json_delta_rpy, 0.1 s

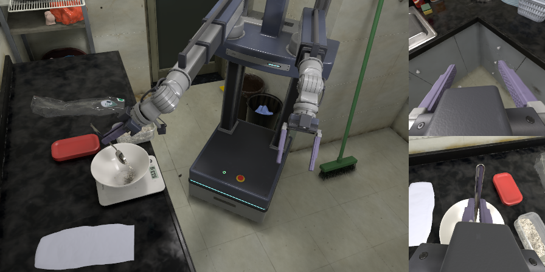R 813 -262 216, 31 -69 -66, -91 -42 0, 8. L 666 279 236, 81 14 -57, 17 -99 0, 80. Camera 1329 259 901, -67 -27 -69, -41 91 5

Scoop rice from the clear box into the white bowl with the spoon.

{"right": {"position": {"x": -7.5, "y": -4.2, "z": 5.9}, "rotation": {"roll": -1.5, "pitch": -0.5, "yaw": 0.2}, "grip": 0.00}}
